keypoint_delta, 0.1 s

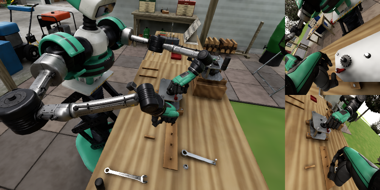R 98 445 382, 0 100 0, 77 0 64, 4, tips 18 33 107, 18 58 108, 7 45 62, -11 43 56, -22 42 51. L 204 455 583, 3 99 -16, 98 0 20, 12, tips 17 -27 107, 17 -66 108, 6 -44 74, -10 -40 66, -22 -39 59. Base. Camera 1447, 3 62 78, 100 -5 0

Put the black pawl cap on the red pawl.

R500500500503500503496500497t500503499i501493496m500499501r500500500l500500500 L500474505496501500505501500t500500500i500500500m500500500r500500500l500500499 B500500500
